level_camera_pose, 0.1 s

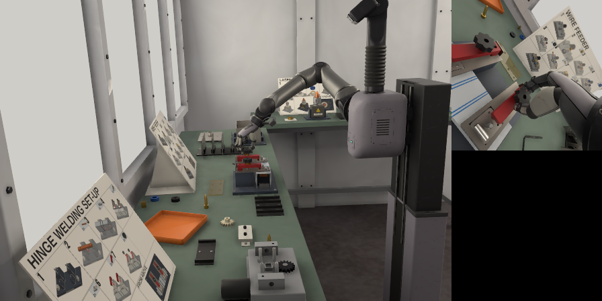R 64 437 1656, 0 100 0, -98 0 -18, 24, tips 12 20 104, 20 57 106, 5 57 105, -8 35 48. Base. Camera 1403, -1 25 97, 100 5 0
R516609664500600500402500482024t500500500i500500500m500500500r500500500 B500500500

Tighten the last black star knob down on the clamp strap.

R516609664500600500403500523009t508536484i497479492m499482492
